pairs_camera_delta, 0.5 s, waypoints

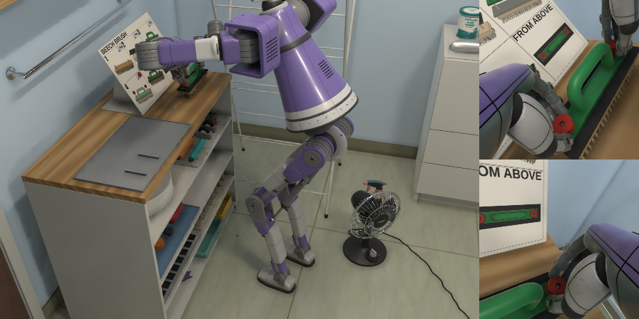R -176 -412 2303, -14 84 53, -36 -54 76, 20, tips 14 28 124, 24 62 125, 6 64 125, -10 40 62. L -228 -319 2179, 16 74 66, 61 45 -65, 20, tips 16 -30 124, 23 -67 125, 6 -64 124, -10 -41 58. Base. Camera 1081, -3 -81 -59

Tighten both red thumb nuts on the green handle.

R: position x=+1 y=+1 z=+0 rotation rx=+0.0 ry=-14.8 rz=-11.7 grip=+12 thumb thumb_x=+1 thumb_y=-7 thumb_z=+0 index index_x=+0 index_y=+7 index_z=+0 middle middle_x=+1 middle_y=+8 middle_z=+0 ring ring_x=+0 ring_y=+0 ring_z=+2 | L: position x=+3 y=+0 z=-1 rotation rx=-0.6 ry=-14.9 rz=-11.0 grip=+10 thumb thumb_x=+0 thumb_y=+6 thumb_z=+0 index index_x=+0 index_y=-6 index_z=+0 middle middle_x=+0 middle_y=-6 middle_z=+0 ring ring_x=+0 ring_y=+1 ring_z=+2 | base forward=+0 left=+0 turn_left=+0.0
